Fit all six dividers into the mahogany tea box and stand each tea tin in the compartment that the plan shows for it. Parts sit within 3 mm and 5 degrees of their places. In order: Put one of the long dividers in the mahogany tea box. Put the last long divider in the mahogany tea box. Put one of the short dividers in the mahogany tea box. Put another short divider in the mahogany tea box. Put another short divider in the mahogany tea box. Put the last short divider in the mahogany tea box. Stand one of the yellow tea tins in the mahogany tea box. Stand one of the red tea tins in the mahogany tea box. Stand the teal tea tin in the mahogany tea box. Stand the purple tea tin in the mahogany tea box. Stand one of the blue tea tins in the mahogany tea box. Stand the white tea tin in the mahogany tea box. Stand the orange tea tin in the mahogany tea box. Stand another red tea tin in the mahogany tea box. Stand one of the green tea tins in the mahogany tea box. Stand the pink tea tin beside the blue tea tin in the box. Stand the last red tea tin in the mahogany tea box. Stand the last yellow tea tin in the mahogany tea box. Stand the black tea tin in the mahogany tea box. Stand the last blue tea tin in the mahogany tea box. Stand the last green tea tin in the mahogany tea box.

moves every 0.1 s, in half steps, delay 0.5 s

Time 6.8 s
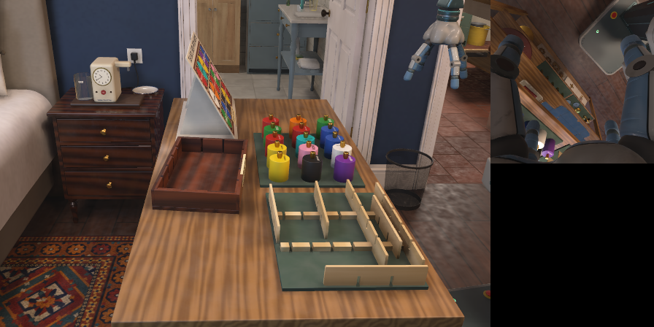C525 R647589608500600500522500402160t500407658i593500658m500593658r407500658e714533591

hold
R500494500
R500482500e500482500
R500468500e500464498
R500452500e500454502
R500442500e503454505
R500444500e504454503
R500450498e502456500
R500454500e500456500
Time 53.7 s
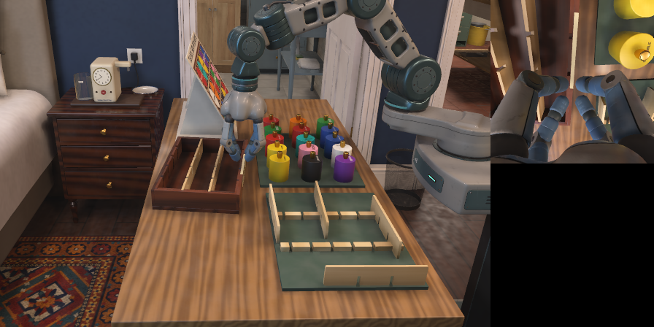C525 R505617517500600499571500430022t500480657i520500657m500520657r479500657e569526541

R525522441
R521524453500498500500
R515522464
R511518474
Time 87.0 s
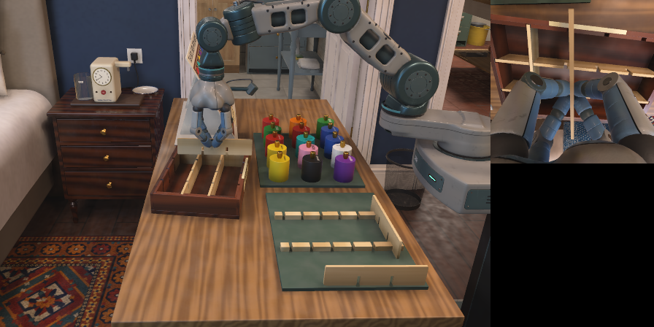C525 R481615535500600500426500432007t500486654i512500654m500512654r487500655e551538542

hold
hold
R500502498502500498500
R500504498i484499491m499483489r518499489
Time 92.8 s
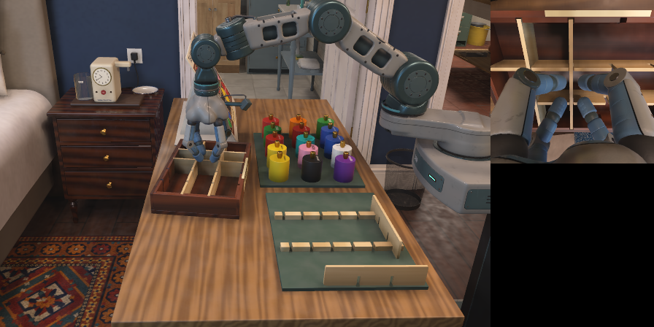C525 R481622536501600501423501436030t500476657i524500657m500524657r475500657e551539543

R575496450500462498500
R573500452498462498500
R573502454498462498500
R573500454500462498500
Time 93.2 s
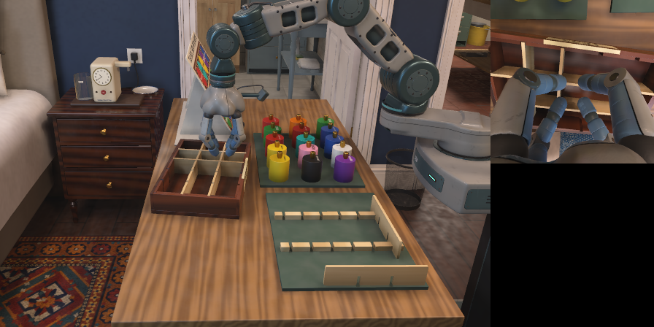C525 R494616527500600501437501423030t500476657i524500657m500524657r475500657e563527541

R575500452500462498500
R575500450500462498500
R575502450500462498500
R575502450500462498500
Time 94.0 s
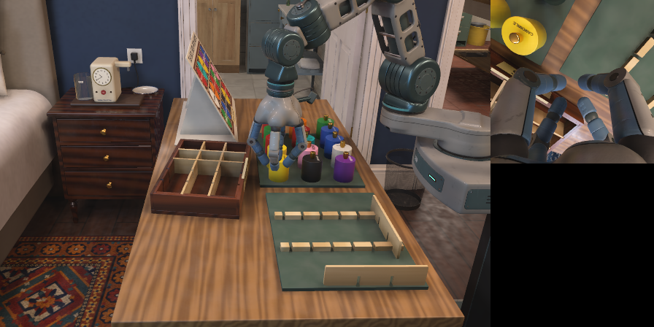C525 R526615506500600501488501401030t500476657i524500657m500524657r475500657e582516538

R575500450500462498500
R575500450500462498500
R573500454500462500500
R571500454500462500500
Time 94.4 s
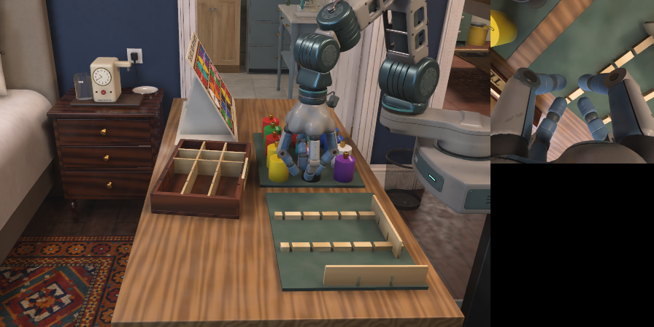C525 R542616496500600500517500402030t500476657i524500657m500524657r475500657e590514536

R573502452500462498500
R573502452500464498500
R567506456500466498500
R547518469498476500500
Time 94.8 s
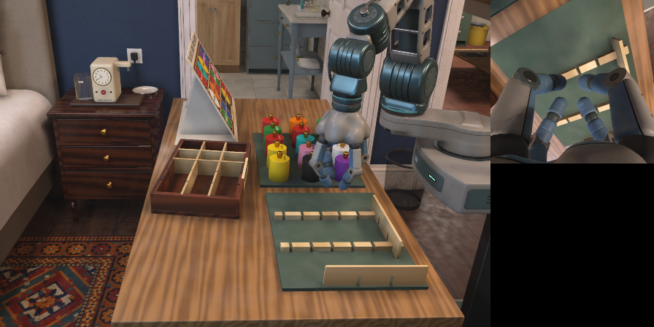C525 R558616485500600500544500410030t500476657i524500657m500524657r475500657e595512534

R528532483498486500500
R512534494
R504526496
R500514500
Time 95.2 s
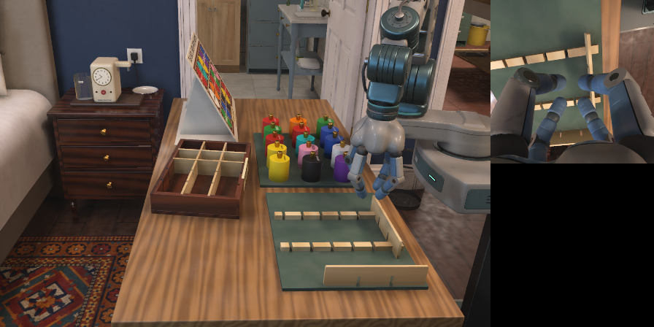C525 R573616475500600500567500426030t500476657i524500657m500524657r475500657e598512530

hold
hold
R500500500
hold
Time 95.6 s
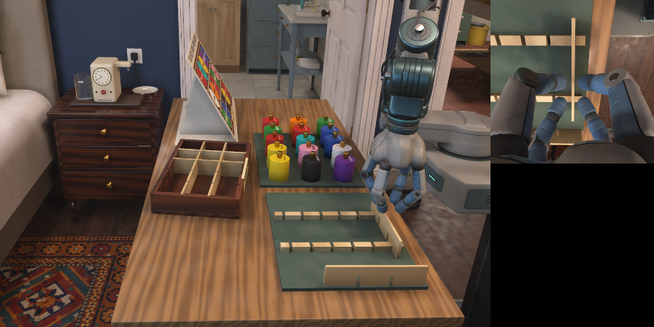C525 R579622472500600500574500433030t500476657i524500657m500524657r475500657e598513525

hold
R500506500
R500512500e496510494
R500518500502498500500
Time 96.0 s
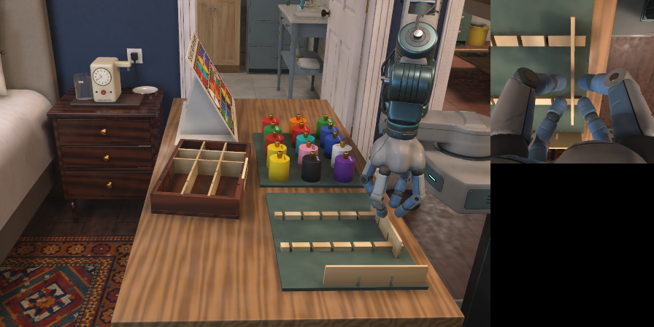C525 R579623472500600500574500432030t500476657i524500657m500524657r475500657e597513525

R500522500
R500524498
R500522500
R500518502
R500514500
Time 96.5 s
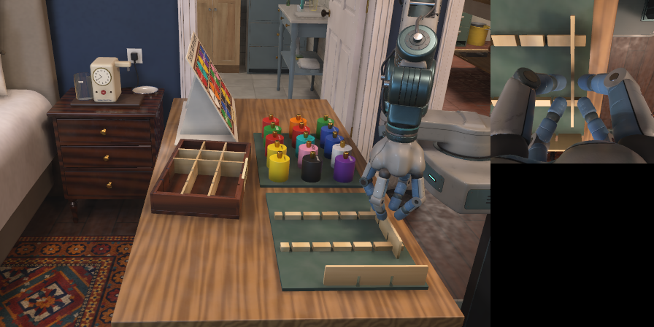C525 R579626472500600500574500433030t500476657i524500657m500524657r475500657e597514524

R500508500
hold
hold
Rt500504500i495500500m500495500r505500500
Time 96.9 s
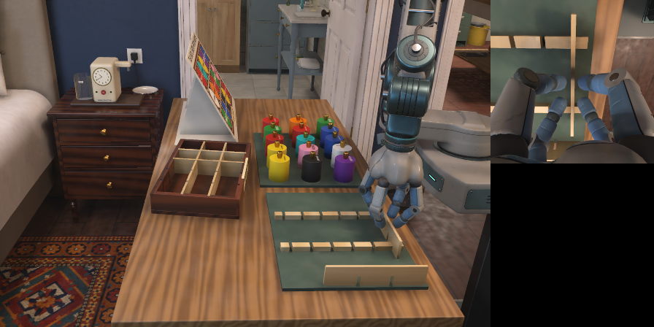C525 R579630472500600501574500433030t500476657i524500657m500524657r475500657e596515521

hold
Rt500504500i495500500r505500500
Rt500501500i497500499m500498499r503500499
Rt500506497i490500495m500490495r510500495
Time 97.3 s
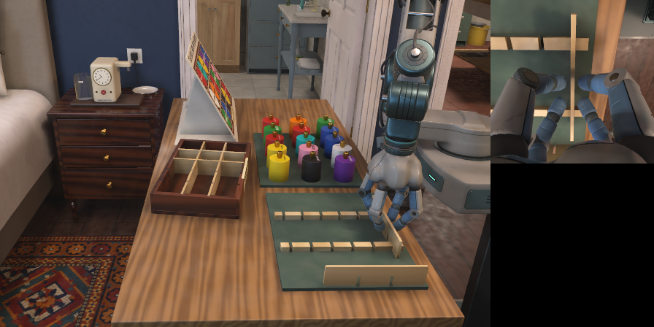C525 R579631472500600500574500433030t500476657i524500657m500524657r475500657e596516520

Rt500502499i496500498m500496498r504500498
Rt500507497i489500495m500489495r512500495
Rt500510495i483500491m500484491r517500491
Rt500512494i481500490m500482490r519500489
Rt500509495i483500490r518500489
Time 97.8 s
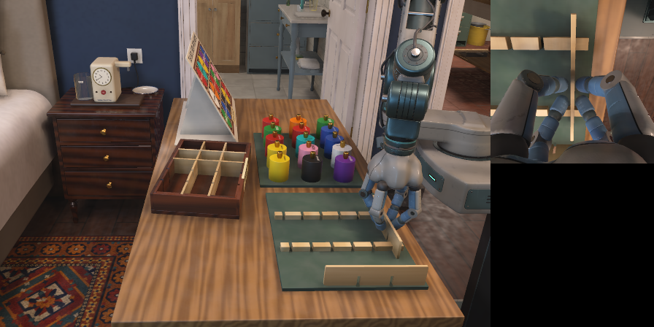C525 R579631472500600500574500433021t500480657i519500657m500520657r481500657e596516520

hold
hold
hold
hold
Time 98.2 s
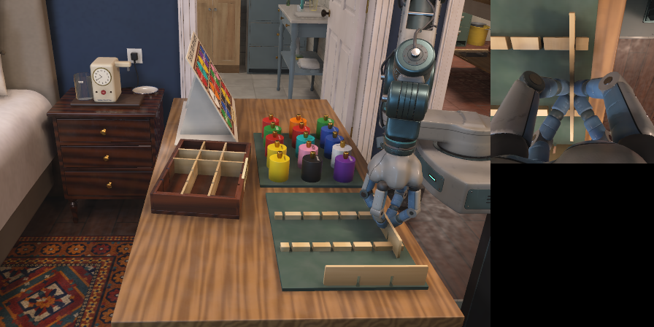C525 R579631472500600500574500433007t500486654i513500654m500513654r487500655e596516520

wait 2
R500496500
R500490500
R500484500
R500478500
R500470498
R500462500
R500454500
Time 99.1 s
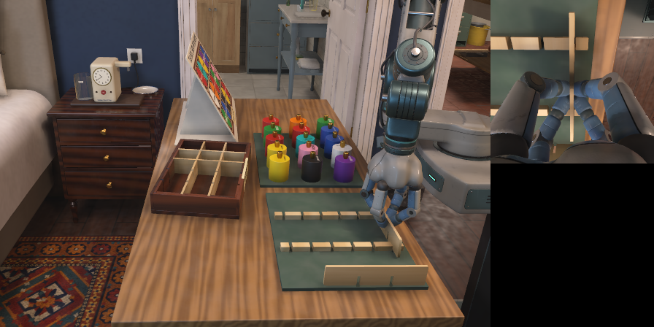C525 R579631472500600500574500433007t500486654i513500654m500513654r487500655e596515521

R500452500
R500460500
R500472500
R500484500
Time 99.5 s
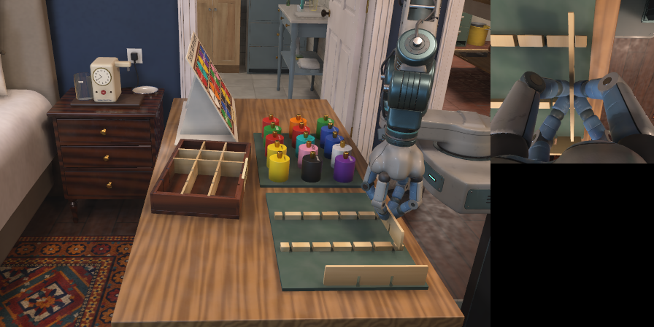C525 R579624471500600500574500433007t500486654i512500654m500513654r487500655e597514524

hold
hold
hold
R482500506500508500500
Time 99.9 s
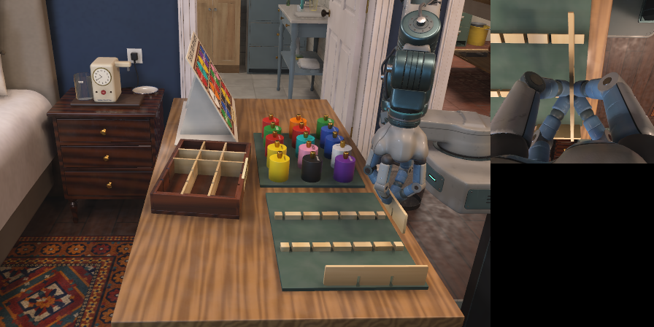C525 R579615472500600500574500433007t500486654i512500654m500513654r487500655e599512529

R462498515500518500500
R443496523500526500500
R429494528502532500500
R423494530502536500500t500507497i483501490r518501489
R421496532500538500500
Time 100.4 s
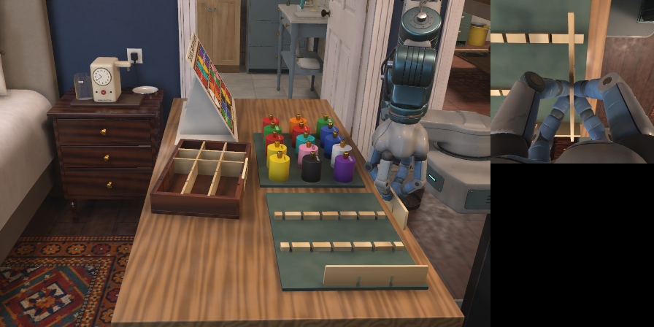C525 R579615472500600500574500433007t500486654i512500654m500513654r487500655e598512529

R423496532500538502500
R423496530500538502500
R423496528500538502500
R421496530502538502500
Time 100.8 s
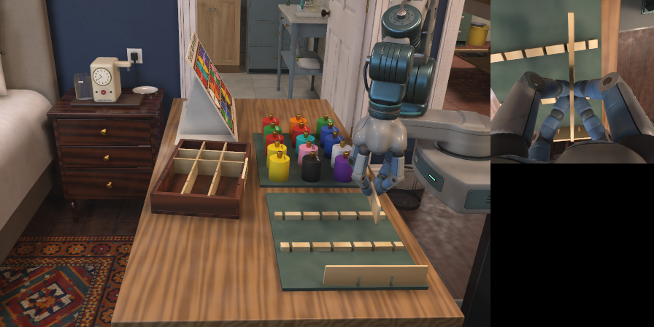C525 R566614477500600501558501419007t500486654i512500654m500513654r487500655e595513531

R421494530502538502500
R423494530500536502500
R423496534500536502500
R421498538500538502500
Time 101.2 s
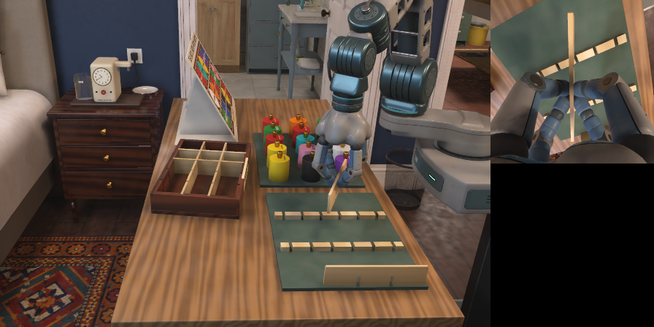C525 R547613484500600501530501405008t500486655i512500654m500513654r487500655e589514531

R425502540500538500500
R427506542500536502500
R429508542502536502500
R429508542502536502500
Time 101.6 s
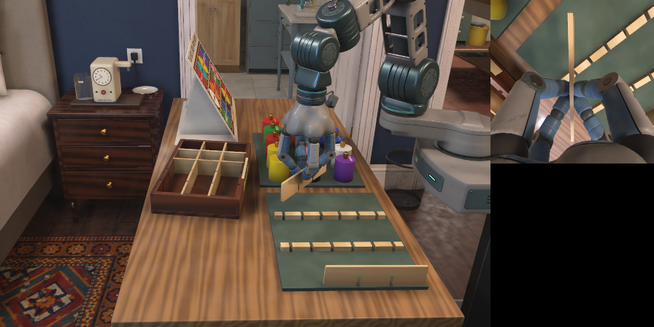C525 R530612491500600502503502400008t500486655i512500654m500513654r487500655e582517530

R427508544500536502500
R425508546500538502500
R427506544500538502500
R427506542502536502500
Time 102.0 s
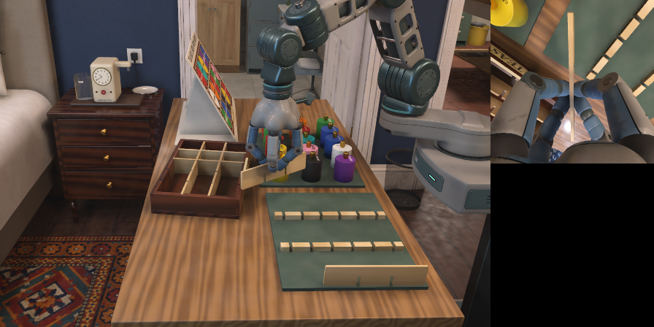C525 R516613499501600502478502402008t500486655i512500654m500512654r487500655e572521530

R425506544502536502500
R425508542500538502500
R433508540500534502500
R445508533502528502500
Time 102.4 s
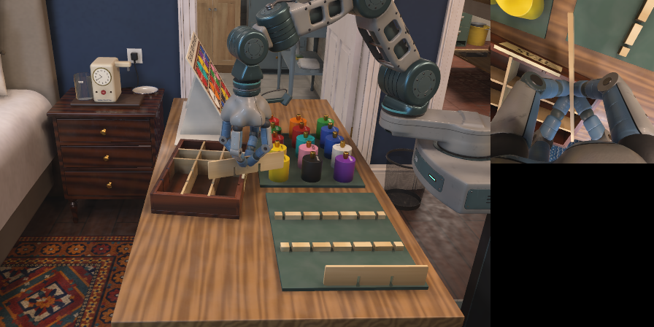C525 R500615508501600502452502412007t500486655i512500654m500512654r487500655e562528531

R466514521502518502500t500507496i484501490m499484491r518501489
R484520508500508502500i484501490m499484491r518501489
R494516502i484501490m499484491r518501489
R498510502i484501490m499484491r518501489
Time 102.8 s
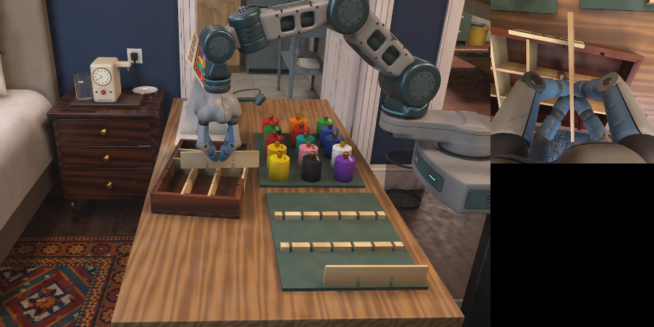C525 R484616517502600502430503428007t500486655i512500654m500512654r487500655e551538531

R500506500i484501490m499484491r518501489
Ri484501490m499484491r518501489
R500500500i484501490m499484491r518501489
Ri484501490m499484491r518501489
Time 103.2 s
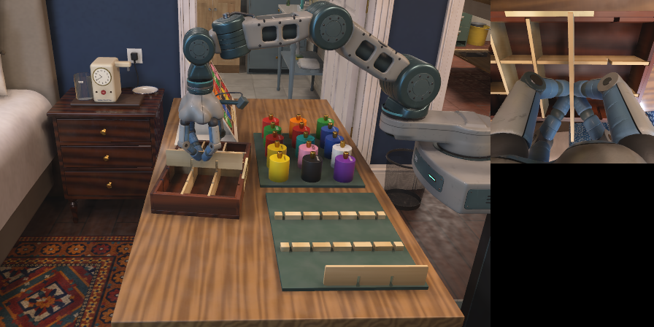C525 R478619521501600503423503437007t500486654i512500654m500512654r487500655e547543531

Ri484501490m499484491r518501489
Ri484501490m499484491r519501489
Ri484501490m499484491r519501489
R500500500500502500500i484501490m499484491r518501489
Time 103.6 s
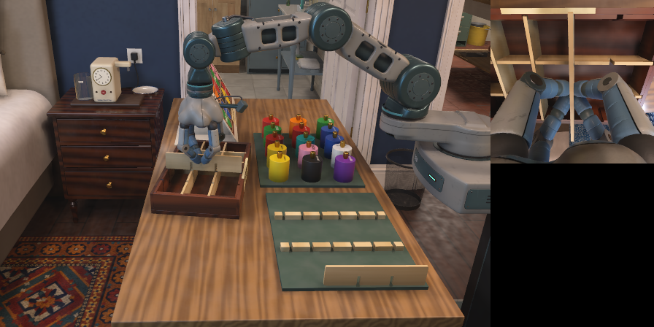C525 R478620521501600503423502437007t500486654i512500654m500512654r487500655e547543531

Ri484501490m499484490r518501488
R498502500i484501490m498484490r518501488
Ri484501490m498484490r518501488
R500506502i484501490m498484491r518501489
R500508502i484501490m498484491r518501489
R500510500i484501490m498484491r518501489
R502512500i484501490m498484491r518501489
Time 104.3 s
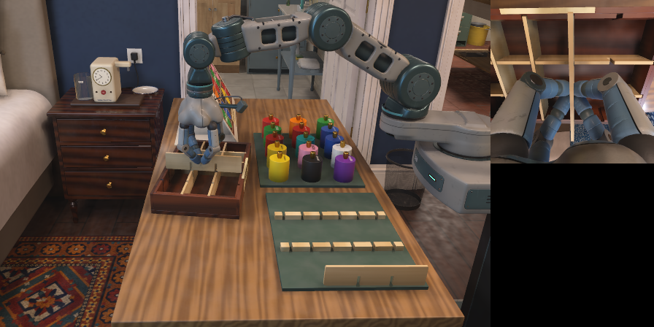C525 R478621521501600503422502437007t500486654i512500654m500512654r487500655e547543531

R502512500i484501490m498484490r518501489
R500512500i484501490m498484490r518501489
R500514500i484501490m498485490r518501489
R500514500i484501490m498485491r518501489
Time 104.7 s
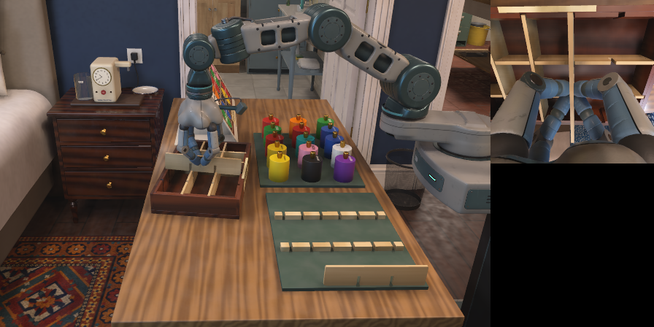C525 R478622521501600503422502437007t500486654i512500654m500512654r487500654e547544531

R500512500i484501490m498485491r518501489
R500500500i484501490m498485491r518501489
R500498500i484501490m498485491r517501489
Ri484501490m498485491r518501489
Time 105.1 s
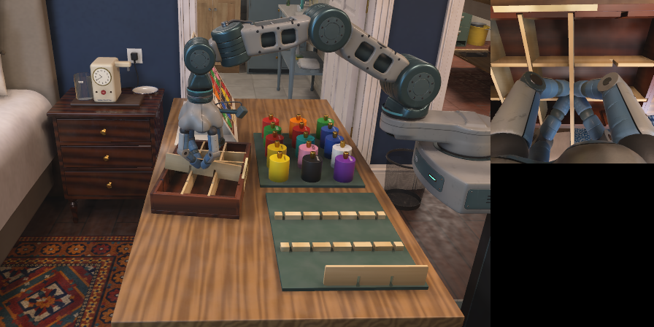C525 R478624521500600503422502437007t500486654i512500654m500512654r487500654e547544532

R500500500i484501490m498485491r518501489
Ri484501490m498485491r518501489
Ri484501490m498485491r518501489
R500498500i484501490m498485491r518501489
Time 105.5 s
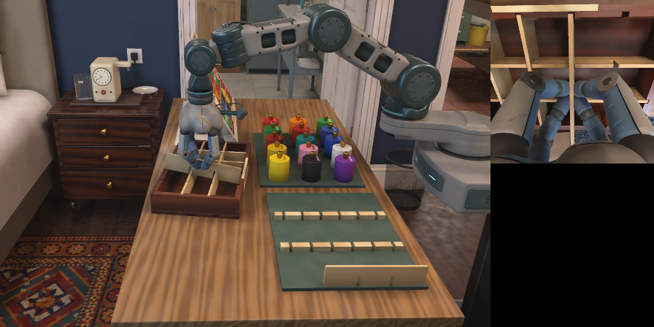C525 R478624521501600503422502437007t500486654i512500654m500512653r487500654e547544532

R500496500500500498500i484501490m498485491r518501489
R500494500500502496500i484501490m498485491r518501489
R502492502500502492500i484501490m498485491r518501489
R502492502500500492500i484501490m498485491r518501489
R500494500500500490500i484501490m498485491r518501489
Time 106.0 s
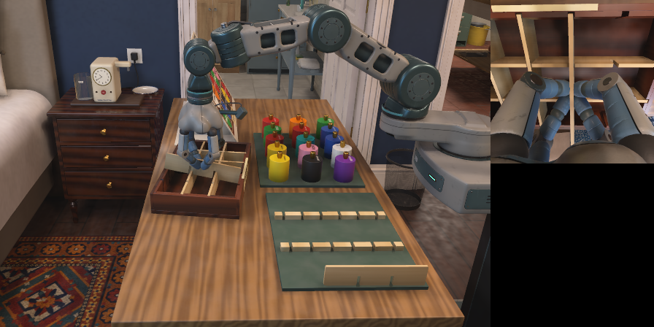C525 R478624521501600503422502437007t500486654i512500654m500512654r487500654e547544531

R500494500500500490500i484501490m498485491r518501489
R500496500500500492500i484501490m498485491r518501489
R500496500500500494500i484501490m498485491r518501489
R500498500500500496500i484501490m498485491r518501489
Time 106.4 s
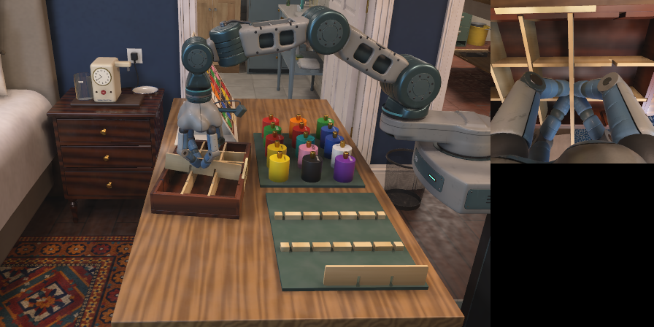C525 R478623522505600502422505438007t500486654i512500654m500512654r487500654e545546531

R500502498500500496500i484501490m498485491r518501489
R500502500i484501490m498485491r518501489
R500504500500500498500i484501490m498485491r518501489
R500504500i484501490m498485491r518501489
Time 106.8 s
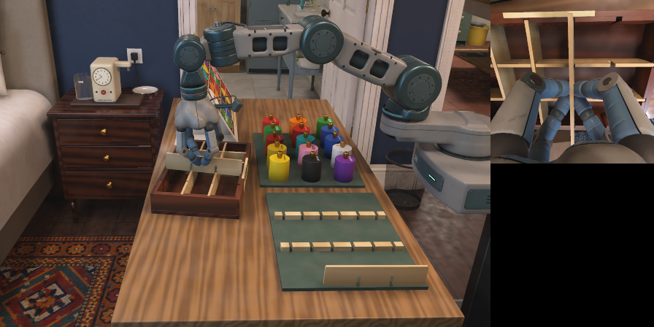C525 R478621521510599502422509438007t500486654i512500654m500512654r487500654e542552530

R500506500i484501490m498485491r518501489
Ri484501490m498485491r518501489
Ri484501490m498485491r518501489
Ri484501490m498485491r518501489
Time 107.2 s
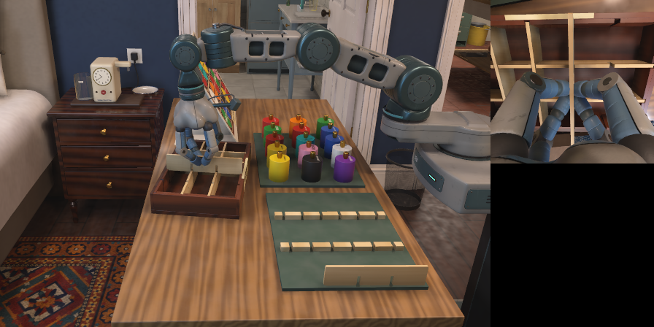C525 R478622521513599502423511438007t500486654i512500654m500512654r487500654e541555529

Ri484501490m498485491r518501489
Ri484501490m498485491r518501489
Ri484501490m498485491r518501489
Ri484501490m498485491r518501489
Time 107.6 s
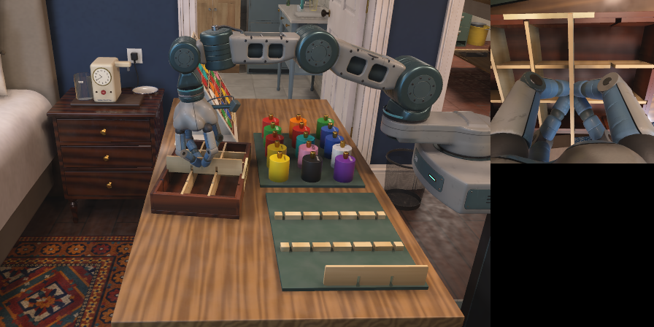C525 R478623521513599502423511438007t500486654i512500654m500512654r487500654e541555529

R500504500498500498500i484501490m498485491r518501489
R500510500498500496500i484501490m498485491r518501489
R498512500i484501490m498485491r518501489
R500512500i484501490m497485491r518501489
R500510500i484501490m497485491r518501489
R500510500i484502490m497485491r518502489
R500512500500500498500i484502490m497485491r518502489
R500510502i484502490m497485491r518502489
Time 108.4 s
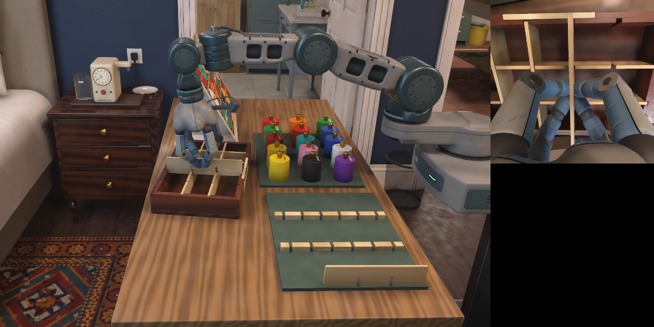C525 R478624521515599501423512438007t500486654i512500654m500512654r487500654e540557528

Ri484502490m497485491r518502489
Rt499507497i484502490m497485491r518502489
Rt499507497i484502490m497485491r518502489
Rt499507497i484502490m497485491r518502489
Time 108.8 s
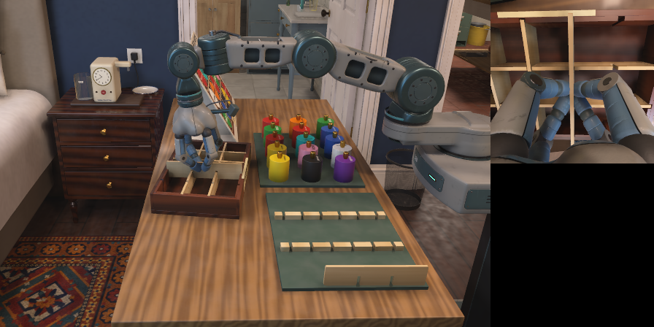C525 R478626521515599501423512438007t500486654i512500654m500512654r487500654e540559528

R500500500t500504498i489501494m498490495r512501494
Rt500501500i497500499m500498499r503500499
Rt500498500i502500500m500502500r498500500
Rt500496500i504500500m500503500r497500500
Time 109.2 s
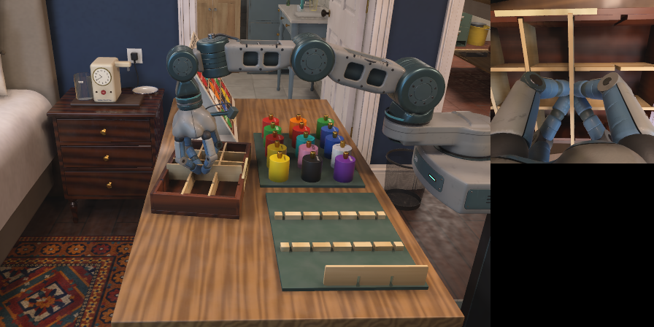C525 R478627521516599501423513438007t500486654i512500654m500512654r487500654e539560528

Rt500496499m500504499r496500499
hold
Ri501500500m500502500
Rt500499501i503500501m500502501r498500501
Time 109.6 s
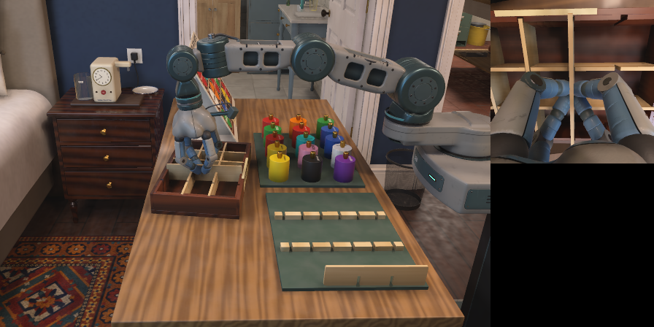C525 R478627521516599501423513438010t500485655i513500655m500514654r486500655e539560528

Rt500497502i506500502m500505503r496500502
R502500500t500496503i507500503m500506503r495500503
Rt500496502i506500502r495500502
R504498500t500497501m500504501
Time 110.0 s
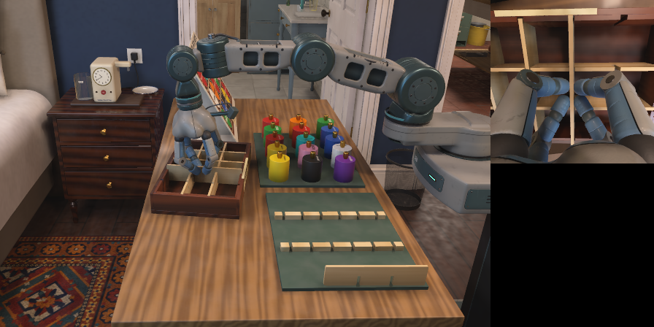C525 R478627521516599501423513438017t500481654i516500654m500517654r482500654e539560528

R504500498m500504501
Rm500504501
Rm500502501
hold
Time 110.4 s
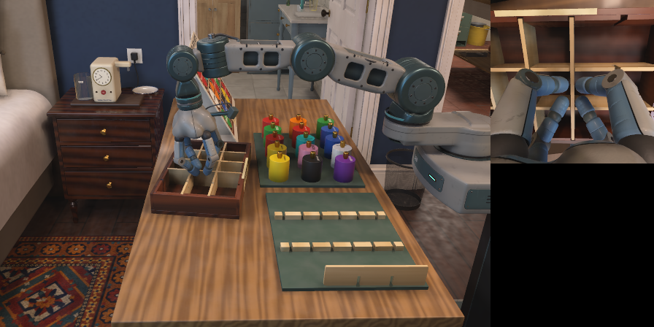C525 R478627522516599501423513438025t500477657i522500657m500521656r478500657e540559528

hold
hold
hold
hold
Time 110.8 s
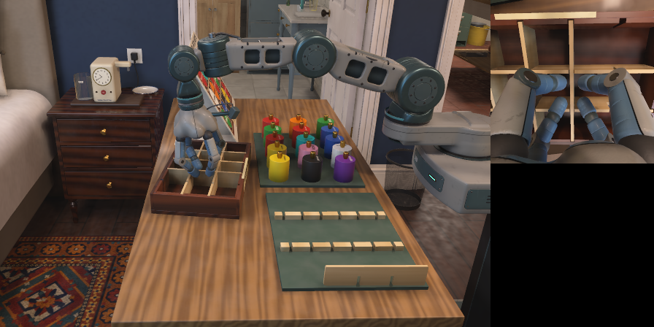C525 R479627521516599501423513438029t500476657i524500657m500524657r476500657e540557528

R500502502
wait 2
R500492500500500502500
R500482500500498506500m500502501e510470510
R502470500500498508500m500501501
R508464496498498510500r499500500
R521464477498498508500t500499500i501500500
R537466461500498506500
R551470445500498504500m500500499
